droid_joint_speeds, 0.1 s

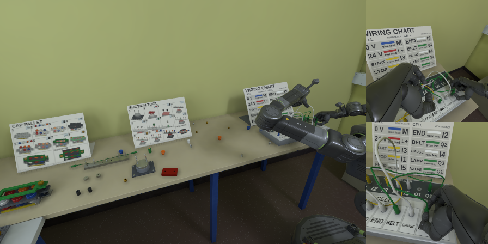R joints 90 56 -76 127 -130 59 -87, 514 -100 844, 9 54 -84, 100 -8 5, 1, tips 19 34 106, 18 56 108, 6 45 63, -10 43 56, -22 42 50. L joints 129 52 -92 118 89 -51 84, 496 53 1012, -5 -65 -76, -100 8 0, 11, tips 18 -29 107, 17 -66 108, 6 -43 74, -10 -40 66, -22 -39 60. Torso joints 140. Base. Camera -404 990 1496, 88 -14 -46, -19 -98 -6

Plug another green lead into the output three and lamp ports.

[-0.03, 0.00, -0.01, 0.00, -0.04, -0.01, 0.01, 1.00, 0.000, 0.000, 0.000, 0.000, 0.000, 0.000, 0.000, 0.000, 0.000, 0.000, 0.000, 0.000, 0.000, 0.000, 0.000, 0.00, 0.00, 0.00, 0.00, 0.00, 0.00, 0.00, 0.89, 0.000, 0.000, 0.000, 0.000, 0.000, 0.000, 0.000, 0.000, 0.000, 0.000, 0.000, 0.000, 0.000, 0.000, 0.000, 0.000, 0.000, 0.000, 0.00]
